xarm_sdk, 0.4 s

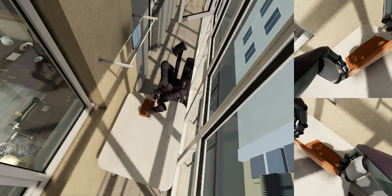R 127 413 856, 7 12 -99, 99 12 8, 0, tips 14 34 140, 21 46 141, 4 46 141, -13 42 136, -27 45 121. L 127 619 854, 7 0 -100, -100 6 -7, 0, tips 15 -34 140, 21 -46 141, 4 -43 142, -12 -42 136, -27 -45 121. Camera -69 1380 2304, 17 -54 -83, -95 -30 0
right.set_servo_cartesian([126.8, 412.9, 855.9, 175.2, -6.2, 97.4])
right.set_gripper_position(0)
right.move_thumb(14.3, 34.4, 140.1)
right.move_index(21.2, 46.4, 141.4)
right.move_middle(4.2, 46.0, 140.5)
right.move_ring(-12.8, 42.3, 136.2)
right.move_little(-27.4, 44.7, 120.9)
left.set_servo_cartesian([127.0, 619.0, 854.1, -176.1, 0.1, -93.5])
left.set_gripper_position(0)
left.move_thumb(14.8, -34.1, 140.5)
left.move_index(21.2, -46.3, 141.2)
left.move_middle(4.0, -43.5, 141.6)
left.move_ring(-12.4, -42.0, 135.9)
left.move_little(-27.4, -45.0, 120.9)

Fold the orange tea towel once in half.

right.set_servo_cartesian([69.7, 412.8, 795.1, 177.3, -4.7, 97.2])
right.move_thumb(16.6, 52.7, 134.0)
right.move_index(19.3, 35.6, 137.2)
right.move_middle(4.8, 41.2, 138.7)
right.move_ring(-12.8, 42.2, 136.2)
right.move_little(-27.4, 45.2, 120.9)
left.set_servo_cartesian([70.6, 619.1, 792.9, -177.1, 0.1, -94.0])
left.move_thumb(16.5, -53.7, 133.5)
left.move_index(19.2, -36.2, 137.1)
left.move_middle(4.5, -37.0, 138.2)
left.move_ring(-12.4, -41.9, 135.9)
